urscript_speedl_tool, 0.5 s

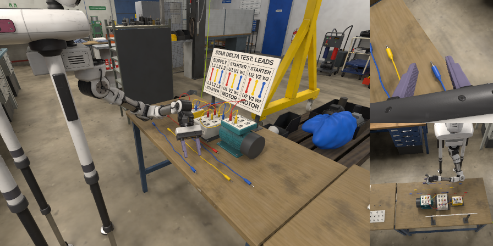R 29 523 695, 17 69 -70, -98 2 -22, 50. Base. Camera 610, 0 47 88, 100 1 0

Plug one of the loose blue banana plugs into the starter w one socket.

speedl(in_tool([-0.028, 0.005, 0.032, 0.00, 0.03, -0.04]), a=5)
rq_move(140)
set_base([0.000, 0.000, 0.000])
